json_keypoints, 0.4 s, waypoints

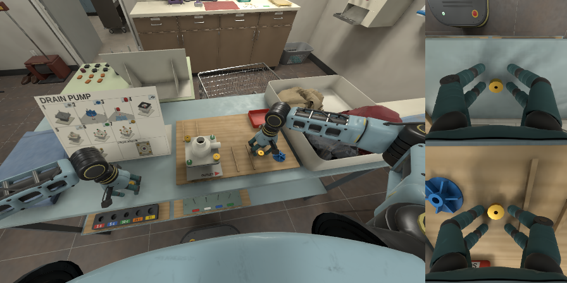R 435 -278 27, 0 0 -100, 0 100 0, 37, tips 19 -27 131, 19 26 131, -19 23 130, -19 -23 130. L 344 287 17, 0 0 -100, 0 100 0, 35, tips 19 26 131, 19 -26 131, -19 -27 131, -19 27 131. Base. Head -9 54. Camera 125 -11 582, 57 -9 -81, -15 -99 0
{"right": {"points": [435.0, -278.6, 146.7, 435.0, -306.8, 26.6, 435.1, -249.9, 26.7], "thumb": [18.9, -26.7, 130.8], "index": [18.6, 26.4, 130.8], "middle": [-18.6, 22.6, 130.2], "ring": [-18.6, -22.5, 130.2]}, "left": {"points": [344.2, 287.4, 137.4, 344.3, 314.8, 17.4, 344.1, 259.6, 17.5], "thumb": [18.6, 25.7, 131.0], "index": [18.6, -25.7, 131.1], "middle": [-18.6, -26.6, 130.9], "ring": [-18.6, 26.6, 131.0]}, "base": [0.0, 0.0, 0.000], "head": [-0.152, 0.951]}

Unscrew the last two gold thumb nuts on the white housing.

{"right": {"points": [434.8, -279.3, 159.2, 434.9, -306.8, 39.1, 435.0, -251.4, 39.2], "thumb": [18.9, -25.7, 130.8], "middle": [-18.6, 25.4, 130.9], "ring": [-18.6, -25.3, 130.9]}, "left": {"points": [344.3, 287.8, 153.9, 344.3, 315.6, 33.9, 344.1, 259.5, 34.0], "thumb": [18.6, 26.5, 131.4], "index": [18.6, -25.6, 131.2], "middle": [-18.6, -26.4, 130.9], "ring": [-18.6, 26.5, 130.9]}}
